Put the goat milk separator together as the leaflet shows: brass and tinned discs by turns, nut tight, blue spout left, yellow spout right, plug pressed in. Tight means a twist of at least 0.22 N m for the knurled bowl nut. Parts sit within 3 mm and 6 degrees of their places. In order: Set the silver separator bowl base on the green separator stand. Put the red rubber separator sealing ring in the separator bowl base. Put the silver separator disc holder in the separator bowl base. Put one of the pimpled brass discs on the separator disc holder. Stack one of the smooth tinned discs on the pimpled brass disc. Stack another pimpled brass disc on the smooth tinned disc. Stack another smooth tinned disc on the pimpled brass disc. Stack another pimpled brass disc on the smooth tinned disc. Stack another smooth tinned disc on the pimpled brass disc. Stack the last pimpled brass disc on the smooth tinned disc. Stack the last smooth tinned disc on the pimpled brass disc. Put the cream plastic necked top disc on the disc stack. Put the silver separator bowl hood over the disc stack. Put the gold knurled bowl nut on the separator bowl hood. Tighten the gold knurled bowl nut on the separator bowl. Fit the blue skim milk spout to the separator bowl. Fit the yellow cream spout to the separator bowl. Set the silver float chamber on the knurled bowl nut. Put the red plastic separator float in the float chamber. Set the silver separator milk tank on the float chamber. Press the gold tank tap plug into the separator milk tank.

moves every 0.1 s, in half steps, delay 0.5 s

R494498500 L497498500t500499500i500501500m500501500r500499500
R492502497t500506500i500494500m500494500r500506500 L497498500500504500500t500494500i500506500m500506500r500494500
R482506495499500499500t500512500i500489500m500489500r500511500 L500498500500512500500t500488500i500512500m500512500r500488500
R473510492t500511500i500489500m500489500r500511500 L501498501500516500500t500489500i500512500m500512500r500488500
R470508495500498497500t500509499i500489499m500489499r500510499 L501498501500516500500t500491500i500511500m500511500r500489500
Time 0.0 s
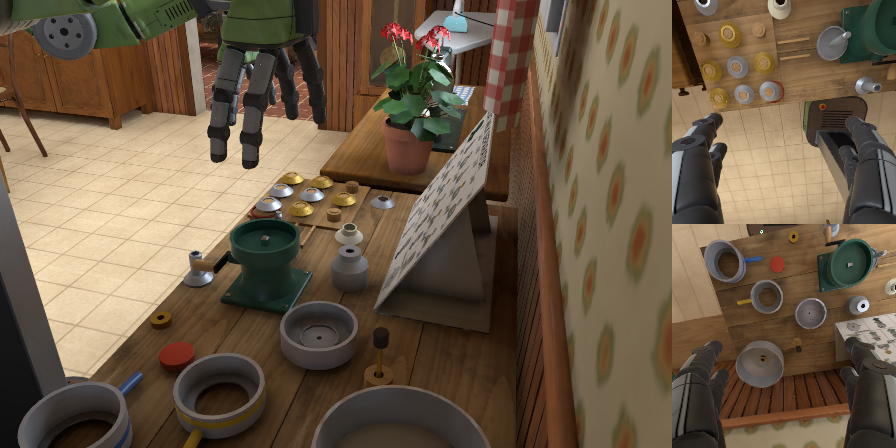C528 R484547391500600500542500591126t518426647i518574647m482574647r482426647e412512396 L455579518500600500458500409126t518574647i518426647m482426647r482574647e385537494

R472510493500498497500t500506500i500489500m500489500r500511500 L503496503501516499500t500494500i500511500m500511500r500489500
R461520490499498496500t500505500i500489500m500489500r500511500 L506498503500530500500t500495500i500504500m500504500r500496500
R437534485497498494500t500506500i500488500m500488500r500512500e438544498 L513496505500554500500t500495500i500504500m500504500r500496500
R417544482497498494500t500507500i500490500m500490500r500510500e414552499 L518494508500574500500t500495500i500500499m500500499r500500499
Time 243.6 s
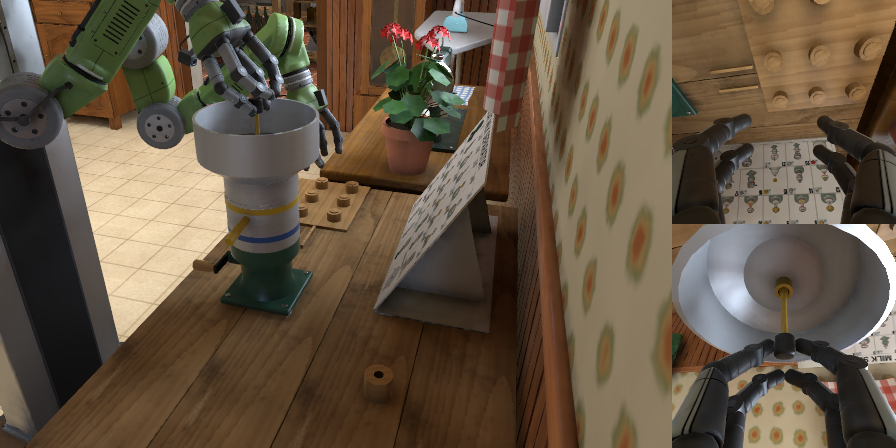C528 R474555450557577471544501590020t518483646i518519646m482508643r482493643e385560448 L494606520531594485543500590070t519543646i518457646m482457646r482542646e410590526

Rt500482500i500519500m500521500r500479500
Ri500512500m500515500
hold
hold
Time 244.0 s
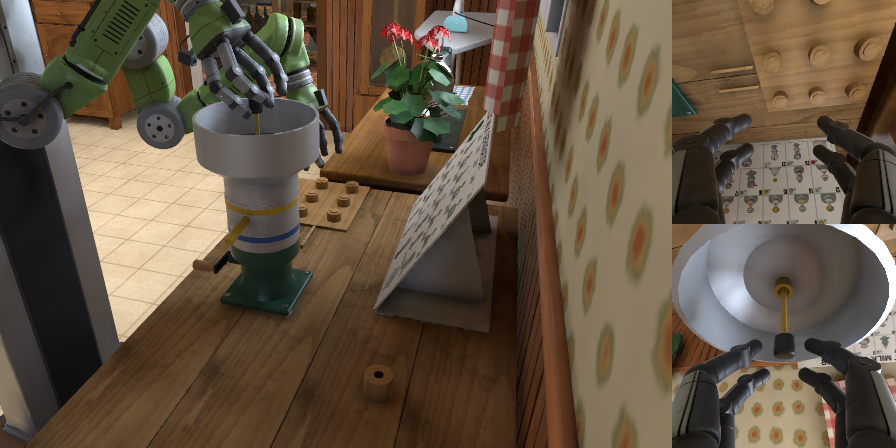C528 R474555450557577471544501590060t518462647i518538647m482535647r482465647e385560448 L494606520531594485543500590070t519543646i518457646m482457646r482542646e410590526

Rr500498500
hold
hold
R497484497
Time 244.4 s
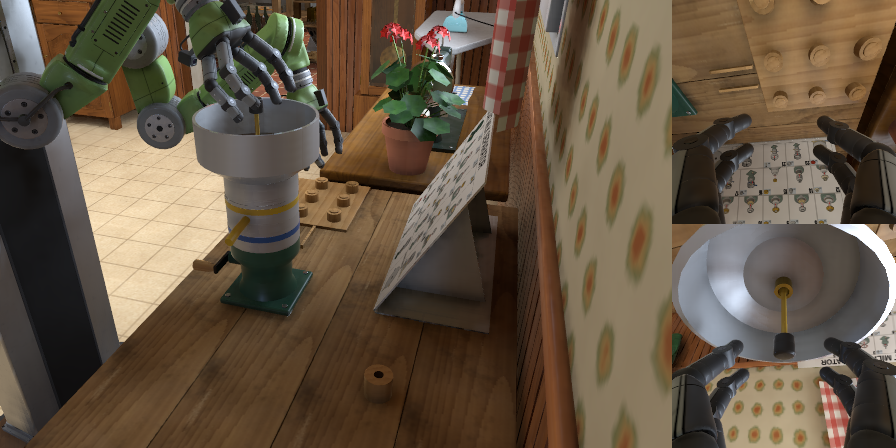C528 R474555450557577471544501590089t518447647i518552647m482551647r482449647e385560448 L494606520531594485543500590070t519543646i518457646m482457646r482542646e410590526

R497458497
R494436481500490500500
R489428456500474503500
R484450425501456507500
R480488400503440509500e484494430
R479520388501432510500e477508423
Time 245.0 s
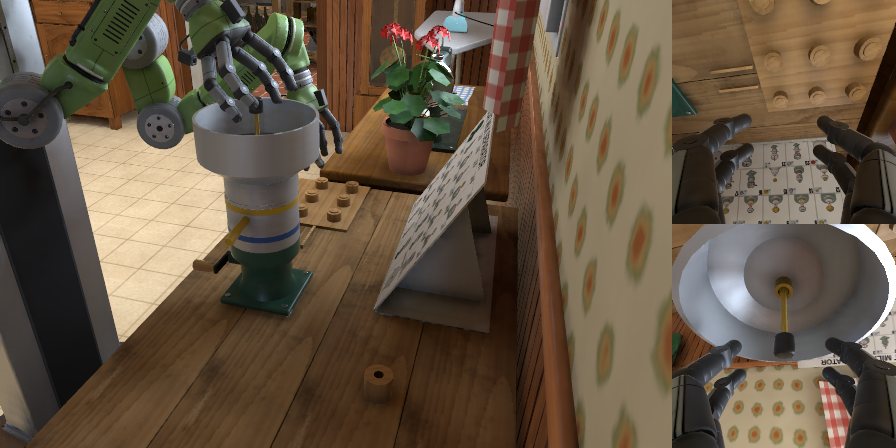C528 R474553450557577471544501590089t518447647i518552647m482552647r482447647e387557448 L494606520531594485543500590070t519543646i518457646m482457646r482542646e410590526

R478538389500432508500e482510429
R479550396498436507500e486508436
R482558402498440507500e490502443
R483566406498442507500e496492449 Le499498499
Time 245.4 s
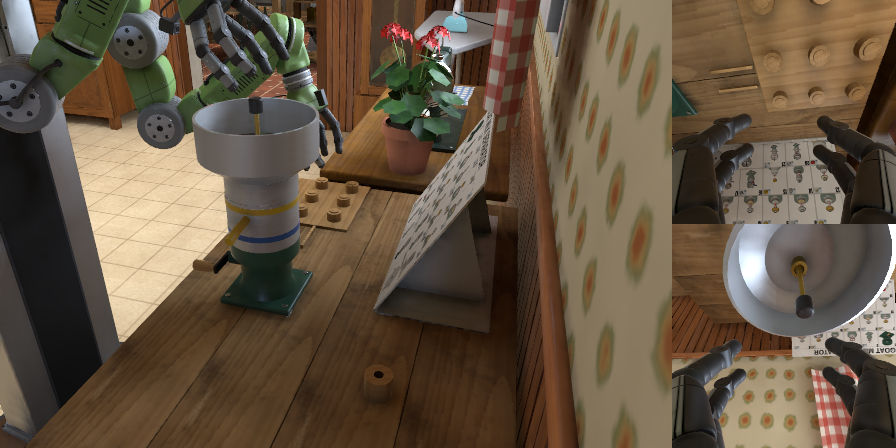C528 R472542436560580490515501599090t518447647i518553647m482553647r482447647e386552439 L494606520531594485543500590070t519543646i518457646m482457646r482542646e410590526

R484572410497444506500
R484574416496446504500
R484572419494450505500
R488566435496460504500
